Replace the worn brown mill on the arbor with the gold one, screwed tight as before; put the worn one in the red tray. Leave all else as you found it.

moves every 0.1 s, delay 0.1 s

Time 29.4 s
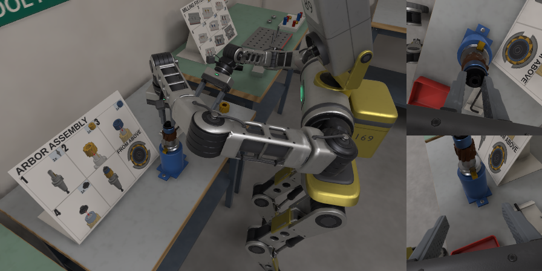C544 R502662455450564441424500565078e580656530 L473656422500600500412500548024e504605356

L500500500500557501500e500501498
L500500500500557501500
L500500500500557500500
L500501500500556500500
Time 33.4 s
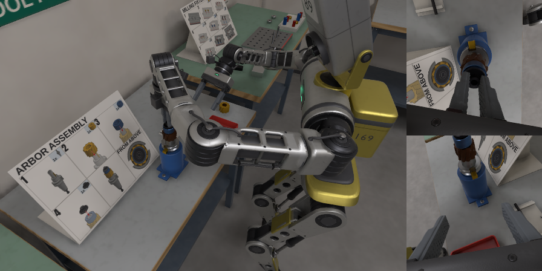C544 R502662455450564441424500565078e580656530 L473656422500600500578500437015e503610356

L501500500500444500500
L501500500500444499500
L501500500500444499500
L501500500500444500500
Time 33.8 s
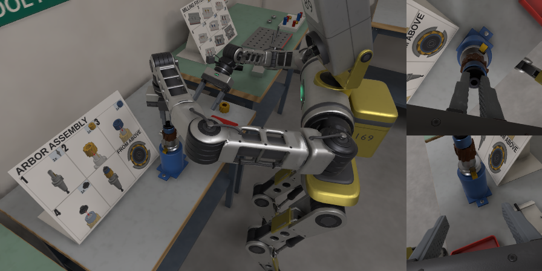C544 R502662455450564441424500565078e580656530 L473656422500600500599500515015e503609356

L501500500500444500500
L501500500500444499500
L501500500500444499500
L501500500500444499500
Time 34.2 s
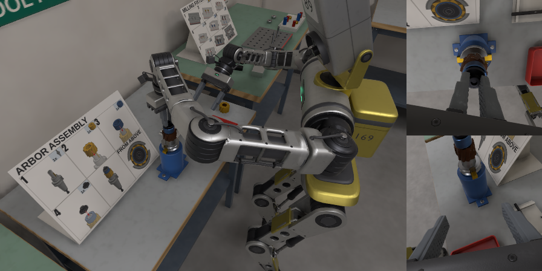C544 R502662455450564441424500565078e580656530 L473656422500600500556500583015e503608356

L502500500500444500500e501495500
L502500500500444500500
L501500500500444499500
L501500500500444499500
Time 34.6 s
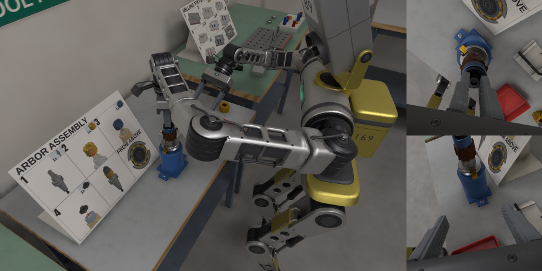C544 R502662455450564441424500565078e580656530 L473655422499600500477500597015e503606356

L502500500500444500500
L502500500500444500500
L501500501500444499500e502493501
L501500501501447499500
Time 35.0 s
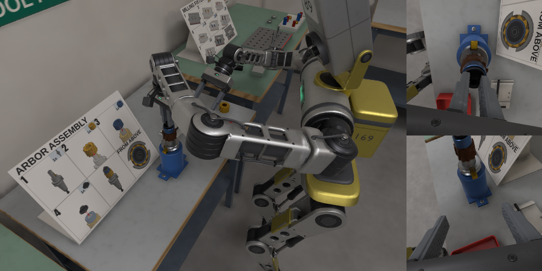C544 R502662455450564441424500565078e580656530 L473655421499600500413500549015e504604356

L501500501501464500500
L501500501500483500515
L501500501500494499509
hold
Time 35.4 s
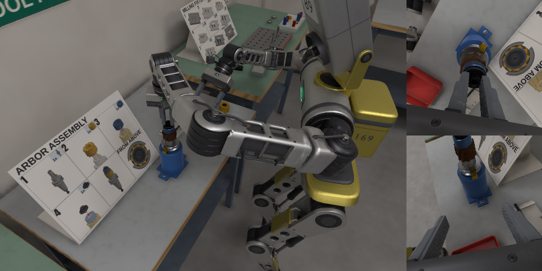C544 R502662455450564441424500565078e580656530 L473655422500600500400500507028e504603357

hold
hold
hold
L500500500500523501500
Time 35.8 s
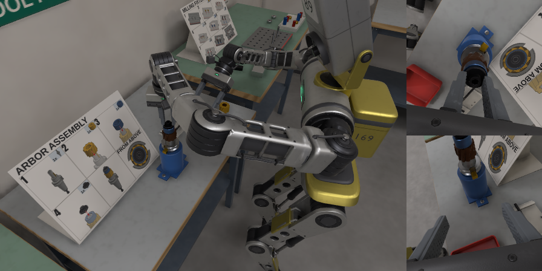C544 R502662455450564441424500565078e580656530 L473655422500600500400500506024e504603357

L500500500500547501500
L500500500500556500500
L500500499500556500500
L500500500500557500500
